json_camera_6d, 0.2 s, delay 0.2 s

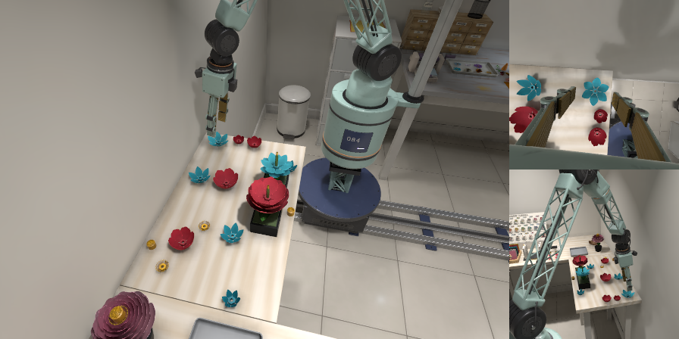R -148 -180 1159, -14 68 72, 30 -67 68, 95. Base. Camera 788, 0 -71 -70
{"arm": {"position": [-0.148, -0.180, 1.159], "rotation": [-0.944, -0.310, 0.114, 0.301, -0.666, 0.682], "gripper": 0.095}, "base": [0.000, 0.000, 0.000]}

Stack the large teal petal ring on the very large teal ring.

{"arm": {"position": [-0.149, -0.141, 1.203], "rotation": [-0.937, -0.328, 0.117, 0.318, -0.666, 0.675], "gripper": 0.095}, "base": [0.000, 0.000, 0.000]}
